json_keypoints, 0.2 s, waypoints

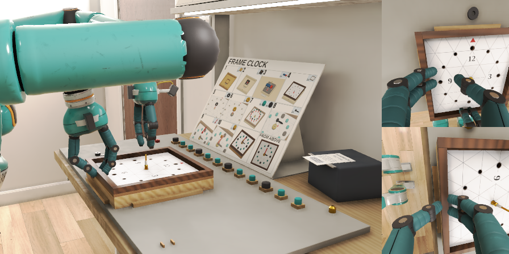R 333 4 57, 19 2 -98, 98 2 19, 6, tips 0 -13 145, 12 10 147, -12 10 146. L 470 58 90, -2 -11 -99, -11 -99 12, 28, tips 0 23 146, 12 -22 147, -12 -22 146. Base. Camera 121 -825 337, 46 86 -22, 88 -47 -1
{"right": {"points": [309.8, 1.3, 175.2, 320.4, 3.7, 55.0, 345.6, 4.0, 60.0], "thumb": [0.0, -12.8, 144.5], "index": [11.5, 10.0, 147.2], "middle": [-11.5, 9.9, 145.7]}, "left": {"points": [472.4, 71.9, 209.6, 467.3, 34.6, 93.1, 472.4, 81.8, 87.6], "thumb": [0.0, 23.1, 145.5], "index": [11.5, -21.9, 146.7], "middle": [-11.5, -21.6, 146.2]}, "base": [0.0, 0.0, 0.000]}

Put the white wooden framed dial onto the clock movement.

{"right": {"points": [308.3, 2.3, 176.0, 318.5, 3.6, 55.8, 343.4, 4.0, 60.6], "thumb": [0.0, -14.3, 144.5], "index": [11.5, 11.6, 147.3], "middle": [-11.5, 11.5, 145.8]}, "left": {"points": [445.3, 94.5, 209.8, 453.7, 61.9, 92.2, 439.2, 107.4, 88.3], "thumb": [0.0, 23.1, 145.6], "index": [11.5, -22.2, 146.7], "middle": [-11.5, -21.7, 146.2]}, "base": [0.0, 0.1, 0.000]}
